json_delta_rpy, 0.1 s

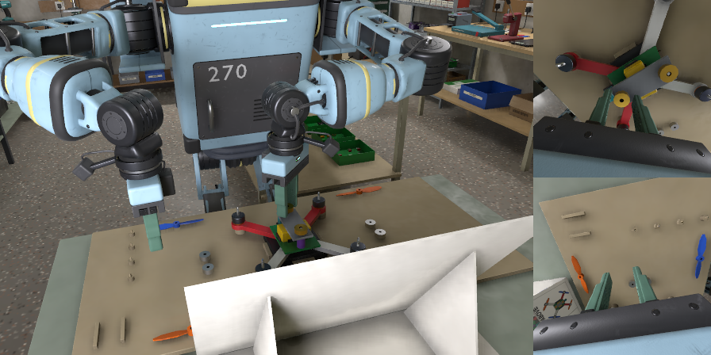R 498 -263 120, 0 0 -100, -100 -6 0, 36. L 422 -7 86, 0 0 -100, 73 -68 0, 34. Base. Camera 1126 -220 525, -87 21 -45, 26 96 -4

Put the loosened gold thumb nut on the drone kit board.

{"left": {"position": {"x": 0.5, "y": 0.7, "z": -0.2}, "rotation": {"roll": 0.0, "pitch": 0.0, "yaw": -12.0}}}
